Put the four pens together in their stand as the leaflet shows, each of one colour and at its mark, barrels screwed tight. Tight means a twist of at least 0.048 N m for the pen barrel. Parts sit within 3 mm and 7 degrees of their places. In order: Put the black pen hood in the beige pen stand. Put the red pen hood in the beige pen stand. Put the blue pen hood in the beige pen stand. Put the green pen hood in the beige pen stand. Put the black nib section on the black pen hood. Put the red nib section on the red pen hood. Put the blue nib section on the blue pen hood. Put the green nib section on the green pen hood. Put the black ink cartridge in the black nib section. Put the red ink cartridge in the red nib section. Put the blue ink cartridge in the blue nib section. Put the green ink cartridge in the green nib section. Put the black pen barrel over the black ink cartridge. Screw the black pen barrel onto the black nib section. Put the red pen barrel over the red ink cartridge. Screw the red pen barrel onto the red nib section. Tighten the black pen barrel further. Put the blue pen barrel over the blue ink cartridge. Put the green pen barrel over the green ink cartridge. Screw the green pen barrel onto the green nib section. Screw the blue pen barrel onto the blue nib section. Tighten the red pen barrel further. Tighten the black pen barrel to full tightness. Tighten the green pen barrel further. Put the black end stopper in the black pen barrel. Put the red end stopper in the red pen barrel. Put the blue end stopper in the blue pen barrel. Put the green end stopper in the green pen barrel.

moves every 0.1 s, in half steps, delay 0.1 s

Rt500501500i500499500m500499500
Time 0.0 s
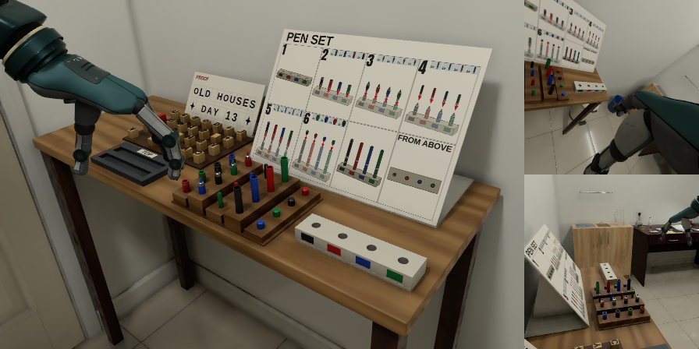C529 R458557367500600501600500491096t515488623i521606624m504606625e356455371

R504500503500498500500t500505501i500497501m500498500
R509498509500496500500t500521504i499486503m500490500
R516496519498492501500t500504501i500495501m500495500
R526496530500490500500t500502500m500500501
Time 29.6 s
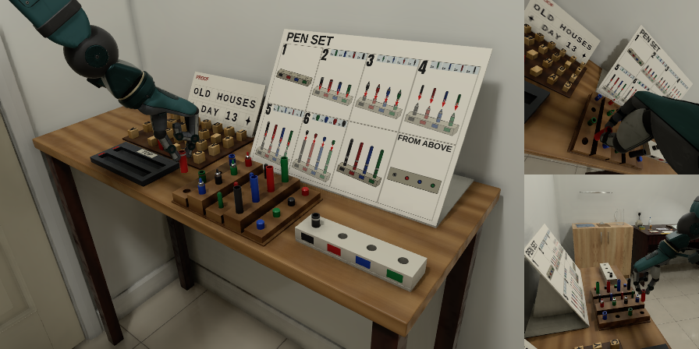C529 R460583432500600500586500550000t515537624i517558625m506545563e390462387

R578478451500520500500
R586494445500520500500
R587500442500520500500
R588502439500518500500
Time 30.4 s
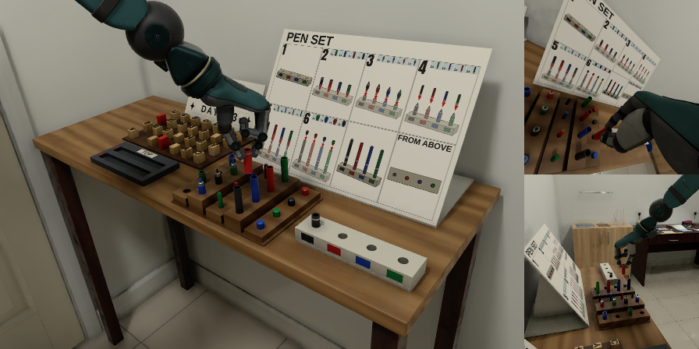C529 R493577413500600500596500527000t516537624i517558625m506545563e402466383

R586502443500514500500
R587502442499514498500
R585504441499512498500
R574514446499510498500
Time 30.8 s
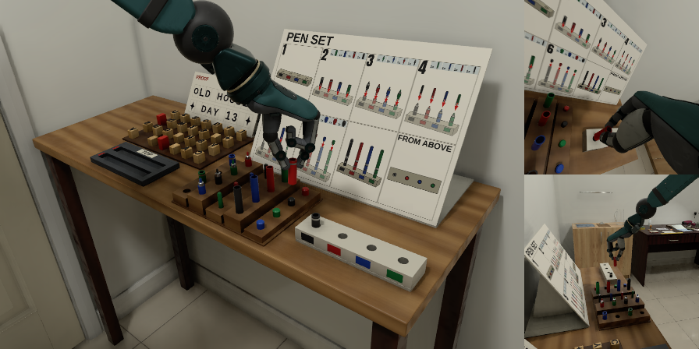C529 R510577402499600500599501517000t516537624i517559625m506545563e413473380

R561528452499510498500
R543542466
R526548481499504498500
R512546492
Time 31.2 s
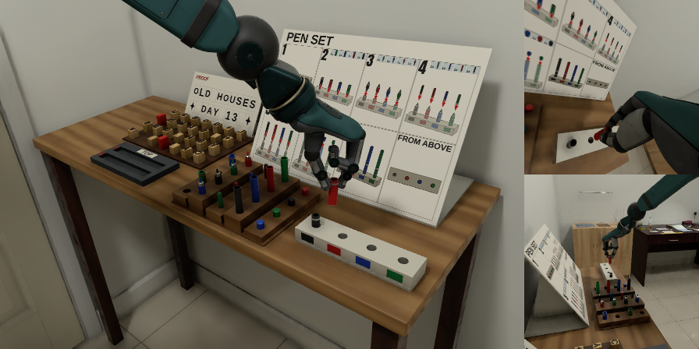C529 R524583393499600500599501511000t516537624i517559625m506545563e423481378

R505536496
R503526496
R501518497
R500510500
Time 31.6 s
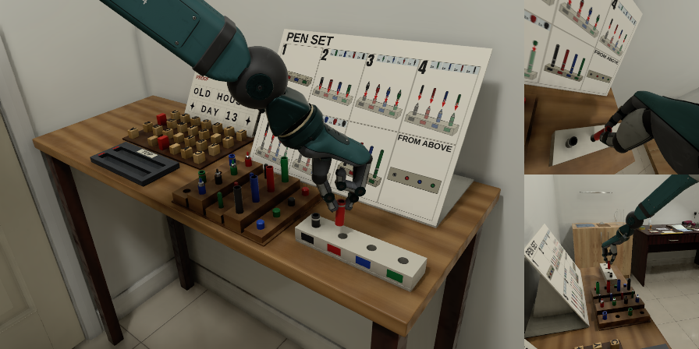C529 R525591391500600500599500510000t516537624i517559625m506545563e427485377

R500504500
hold
hold
hold
R500502500501500497500
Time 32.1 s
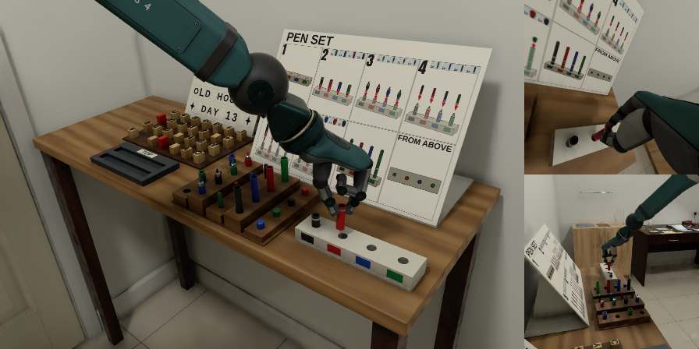C529 R526592391500600500599500510000t516537624i517559625m506545563e427486377

R500504500501500493500
R499508498500500491500
R499510498500500491500
R501510497500500491500
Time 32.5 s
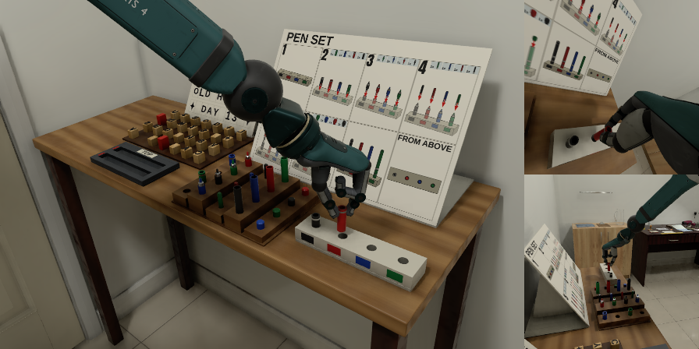C529 R526593391504600500599496510000t516537624i517559625m506545563e427486377

R502508499500500491500
R500506500
hold
hold
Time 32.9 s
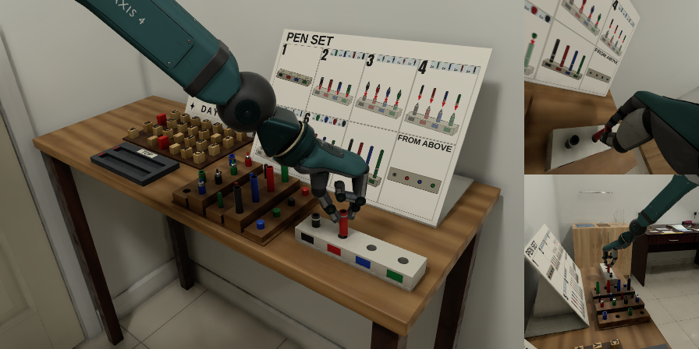C529 R526594391509600501599491510000t516537624i517559625m506545563e427486377

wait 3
R497500499
R496504500
R498506501
R500510500
R500510500
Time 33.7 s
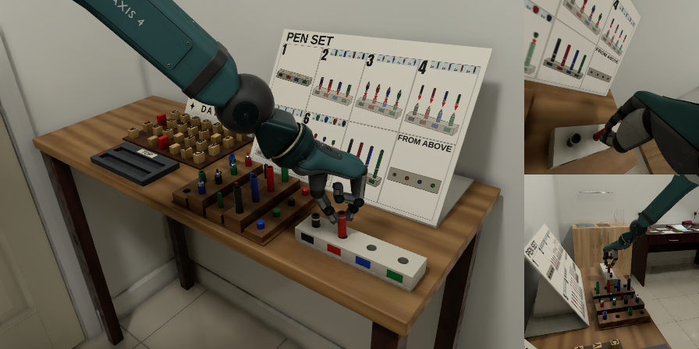C529 R526595391509600501599491510000t516537624i517559625m506545563e427486377

R500510500
R500510500
R500510500
R500510500
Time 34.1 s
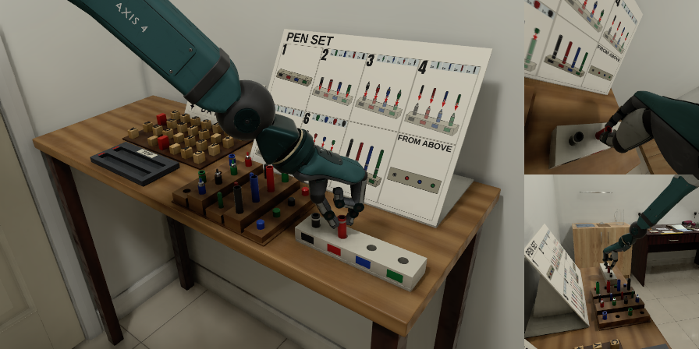C529 R526597391509600501599491510000t516537624i517559625m506545563e428488377

R500510500
R500508500
R500508500
R500510500
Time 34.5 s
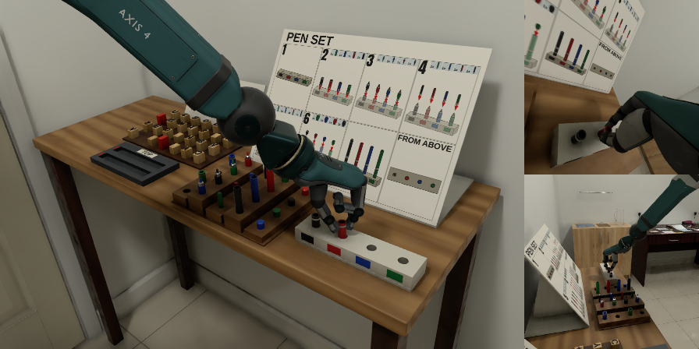C529 R526599391509600501599491510000t516537624i517559625m506545563e429489378

R502510499
R502510499
R500510500
R498512501t503517494i503480492
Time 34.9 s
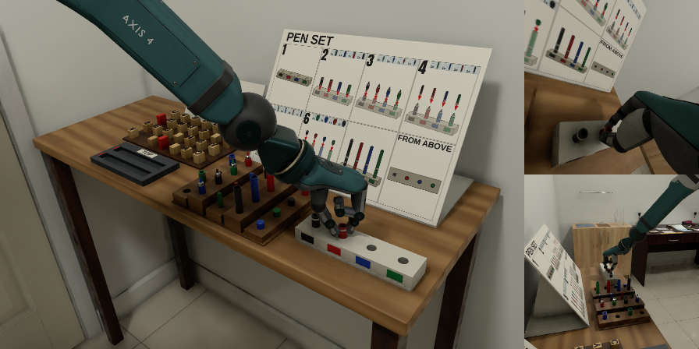C529 R526601391509600501599491510000t516537624i517559626m506545563e430490378

R498514501
R500500500
hold
hold
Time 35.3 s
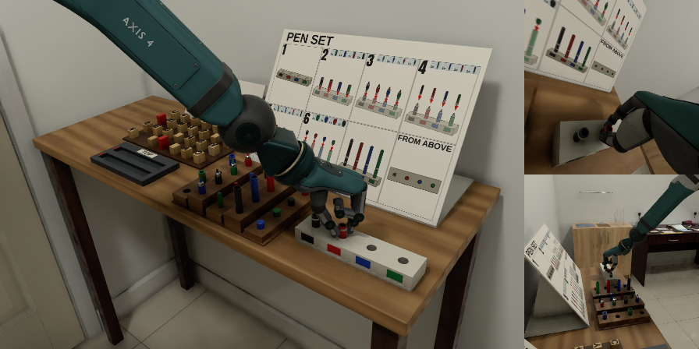C529 R526601391509600501599491510000t516537624i519559626m506545563e430490378

hold
hold
hold
hold
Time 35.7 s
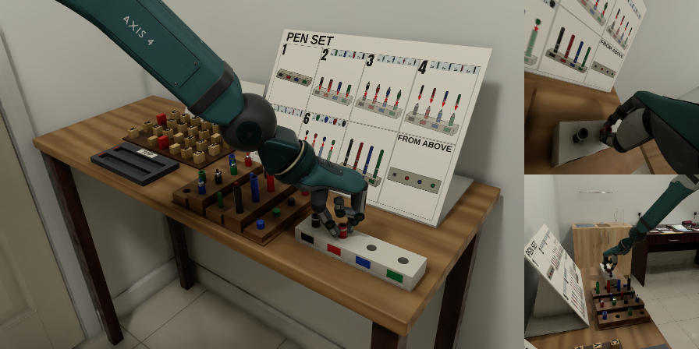C529 R526601391509600501599491510000t516537624i520558626m506545563e430490378

R498500501
Rt505517493i500480491
hold
R498498501
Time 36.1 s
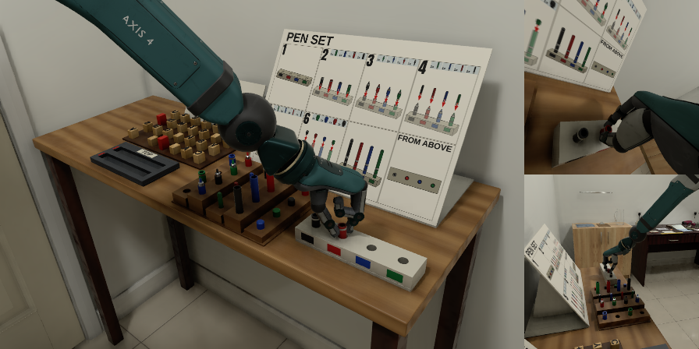C529 R526601391509600501599491510000t517537624i519558626m506545563e430490378

R500496500
hold
R500496500
R500496500i501481492
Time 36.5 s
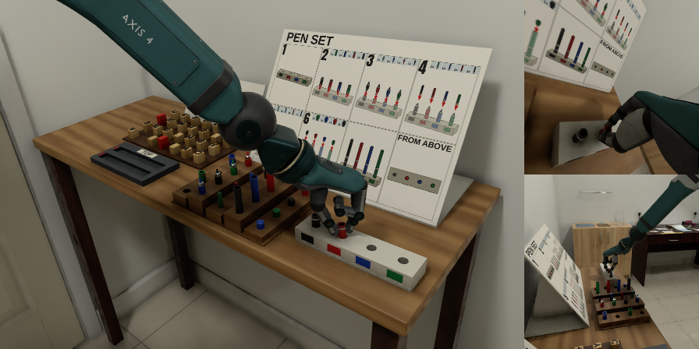C529 R526601391509600501599491510000t518536624i518558625m506545563e430490378

hold
hold
Rt500518494i503482493
hold
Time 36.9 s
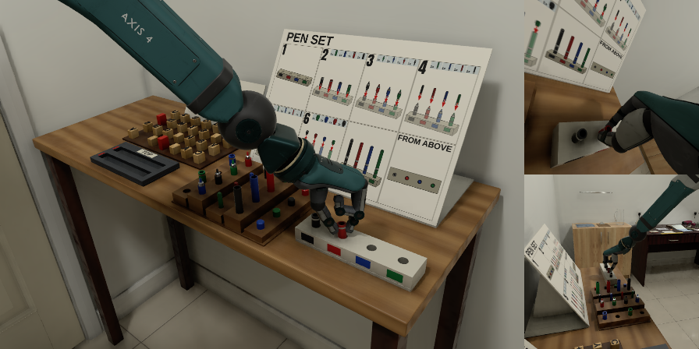C529 R526600391509600501599491510000t520536624i516558625m506545563e430489378

hold
R499502503
hold
R500506500
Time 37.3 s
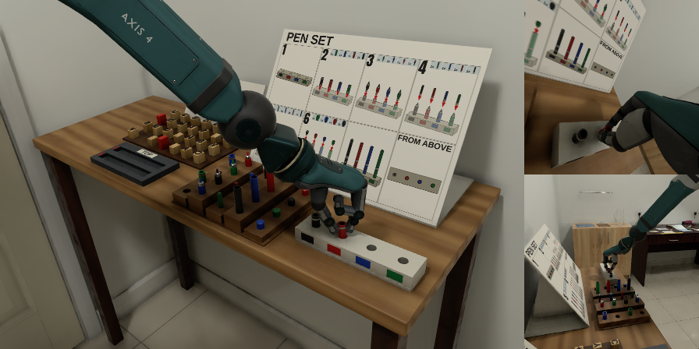C529 R526600391509600501599491510000t519537624i516558625m506545563e430489378

R500506500
R500506500t499517493
R500506500
hold
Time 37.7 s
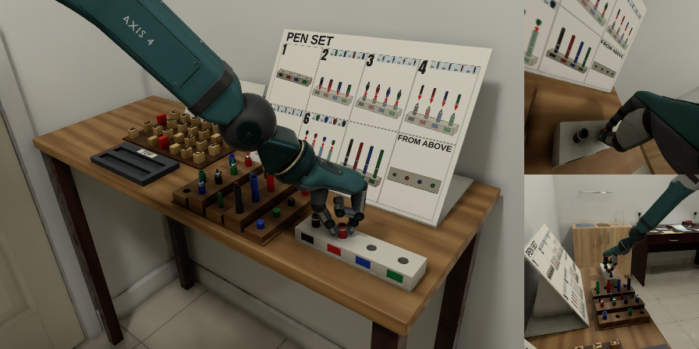C529 R526601391509600501599491510000t518537624i516558625m506545563e430490378

R500508500
hold
R498510501
R498512501i504480492
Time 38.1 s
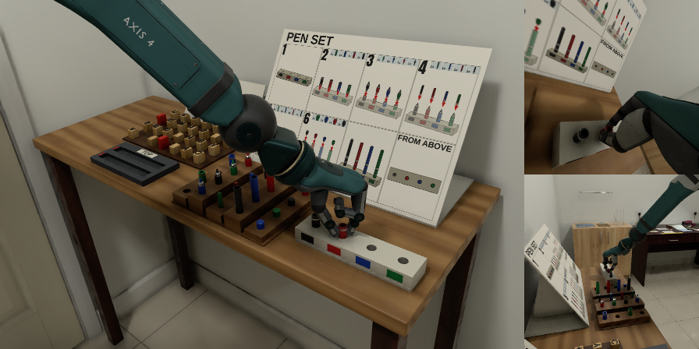C529 R526601391509600501599491510000t518537624i516558625m506545563e430490378

R498514501
hold
Rt499516494
hold
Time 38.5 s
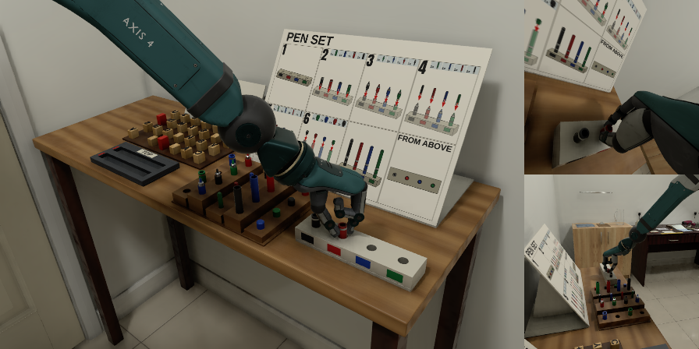C529 R526602391510600501599490510000t517537623i519559626m506545563e430490378

hold
R498512501
R500508500
R500506500
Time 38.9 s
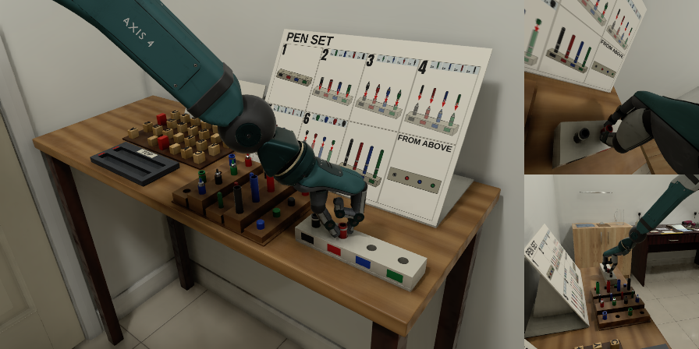C529 R526602391510600501599490510000t516537623i519559626m506545563e430490378

R500504500t502516495i500479491
R498500501
R497498499t505516494
R499496498t506518494i504481492
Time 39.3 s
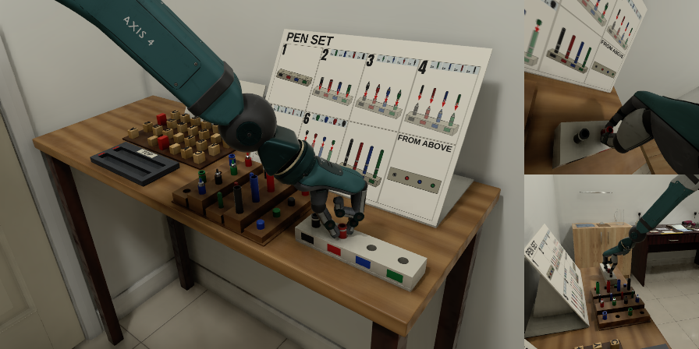C529 R526601391509600501599491510000t515536624i516558625m506545563e430490378

R502494499
hold
hold
hold
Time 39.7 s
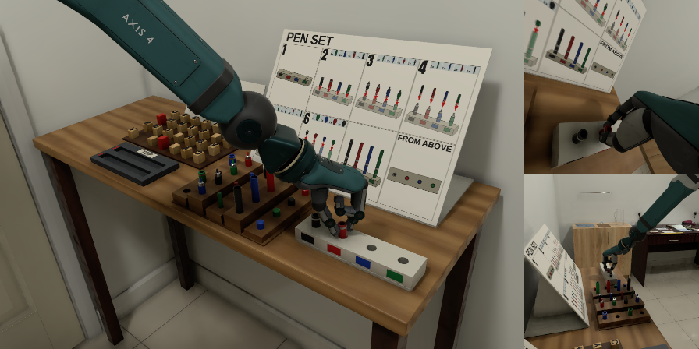C529 R526601391509600501599491510000t516536624i520558626m506545563e430490378

R498498501
hold
hold
hold
